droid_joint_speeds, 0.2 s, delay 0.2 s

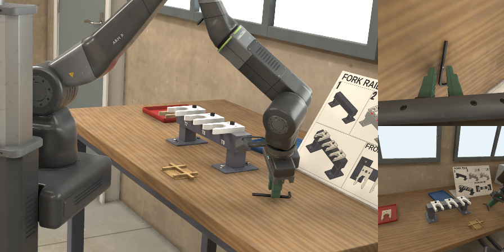R joints 84 55 73 31 58 142, 154 -546 25, 43 7 -90, 81 41 42, 17. Torso joints 492. Base. Camera -1254 -716 529, 93 26 -25, 28 -96 6

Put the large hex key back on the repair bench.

[0.00, -0.01, -0.01, 0.00, 0.01, 0.01, 0.76, 0.000, 0.000, 0.000, 0.00]
